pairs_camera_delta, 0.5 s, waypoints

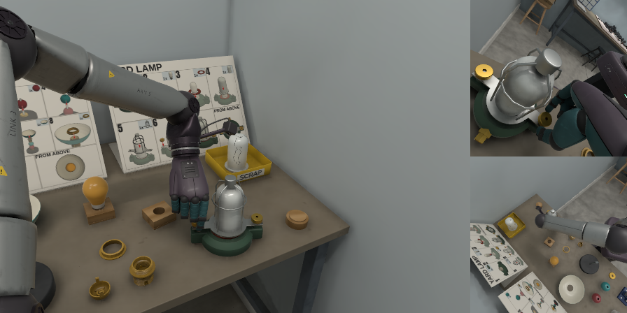R -81 134 748, -6 86 51, 26 50 -83, 16, tips 16 26 124, 15 69 126, 7 45 69, -10 41 62, -21 41 56. Camera 558, 6 -86 -50

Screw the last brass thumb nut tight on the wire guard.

position x=+0 y=+0 z=+0 grip=-16 thumb thumb_x=-15 thumb_y=+12 thumb_z=+0 index index_x=+14 index_y=-12 index_z=-1 middle middle_x=+0 middle_y=+0 middle_z=-1 ring ring_x=+0 ring_y=+0 ring_z=+0 little little_x=+0 little_y=+0 little_z=+0
